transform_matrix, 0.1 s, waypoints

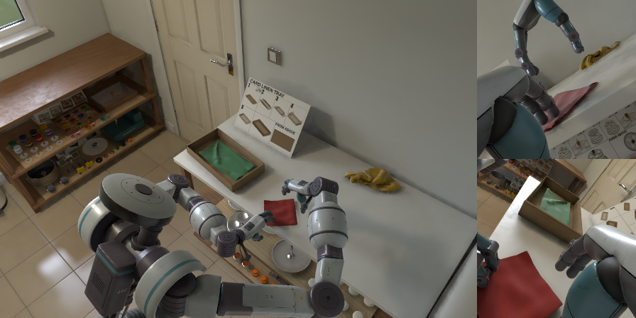R 778 -142 897, 3 13 -99, 17 98 14, 100, tips 21 -2 153, 30 118 154, 6 118 154. L 634 -98 790, 59 2 -80, -80 -3 -59, 77, tips 21 -9 153, 30 -107 154, 6 -107 154. Base. Camera -128 -816 2293, 47 53 -71, 71 -70 -6
right matrix: -0.985 0.173 0.025 0.778 0.174 0.975 0.135 -0.142 -0.001 0.137 -0.991 0.897; gripper: 0.100; thumb: 0.021 -0.002 0.153; index: 0.030 0.118 0.154; middle: 0.006 0.118 0.154
left matrix: 0.038 -0.803 0.595 0.634 -0.999 -0.031 0.021 -0.098 0.001 -0.595 -0.804 0.790; gripper: 0.077; thumb: 0.021 -0.009 0.153; index: 0.030 -0.107 0.154; middle: 0.006 -0.107 0.154
base: 0.000 0.000 0.000

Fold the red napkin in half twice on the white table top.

right matrix: -0.985 0.172 0.023 0.778 0.173 0.976 0.134 -0.142 0.000 0.136 -0.991 0.897
left matrix: 0.037 -0.802 0.596 0.631 -0.999 -0.030 0.021 -0.099 0.001 -0.597 -0.803 0.789; gripper: 0.075; index: 0.030 -0.105 0.154; middle: 0.006 -0.105 0.154
